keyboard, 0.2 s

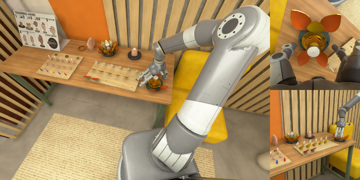R 147 703 568, 0 100 0, -96 0 -28, 122, tips 0 -75 176, 30 125 157, 0 70 178, -30 124 158. Base. Head -10 56. Camera 772, 0 83 56, 100 0 0

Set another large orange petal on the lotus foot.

> r19 x16 thumb 0 5 0 middle 0 -10 0
